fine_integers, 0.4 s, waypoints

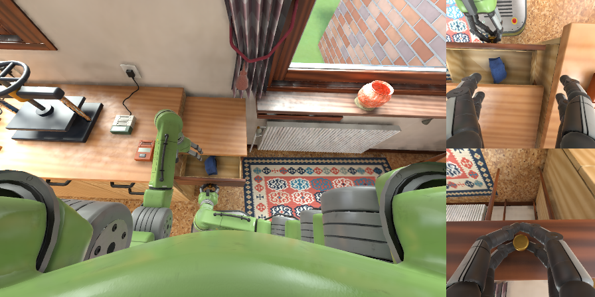R 301 66 654, 66 -3 -75, 4 100 0, 0, tips 18 -6 145, 18 4 146, -18 13 145, -18 -13 145. L 410 171 860, 0 0 -100, 6 100 0, 126, tips 18 74 147, 18 -74 146, -18 -74 146, -18 74 147. Base. Camera 94 0 1544, 45 -1 -89, -2 -100 0
30129,6575,65432,508,24130,-184,0,1842,-552,14522,1842,425,14554,-1842,1269,14538,-1842,-1257,14477,40999,17056,86045,-885,-31390,24,12610,1820,7415,14651,1842,-7405,14607,-1842,-7398,14638,-1842,7401,14687,0,0,0

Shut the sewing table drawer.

39604,6029,65490,549,24074,-207,0,1842,1321,13415,1842,-2384,12731,-1842,-1530,13024,-1842,1389,13022,41024,17049,86033,-885,-31381,22,12610,1821,7408,14654,1842,-7397,14614,-1842,-7389,14645,-1842,7380,14607,-22,0,0
